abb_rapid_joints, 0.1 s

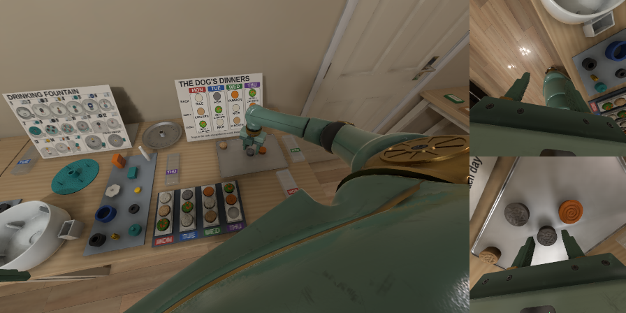R joints 40 46 -51 77 87 -95 109, 461 -370 38, -1 1 -100, -85 -52 0, 53. L joints 103 81 -125 112 -121 79 -147, 349 432 160, 0 0 -100, 40 -91 0, 69. Torso joints 458. Base. Camera 94 -40 636, 50 -32 -80, -54 -84 0
T_ROB_R: MoveAbsJ [39.9,46.1,-50.8,77.0,87.1,-95.3,109.0], vmax, fine, tool0;
T_ROB_R: g_MoveTo 53.4;
T_ROB_L: MoveAbsJ [103.3,81.5,-124.8,112.2,-120.6,78.9,-146.6], vmax, fine, tool0;
T_ROB_L: g_MoveTo 68.8;
Set_torso [457.5];
Set_base [0.0,0.0,0.0];

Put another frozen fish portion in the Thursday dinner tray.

T_ROB_R: MoveAbsJ [39.4,45.7,-50.8,76.2,86.1,-94.2,108.3], vmax, fine, tool0;
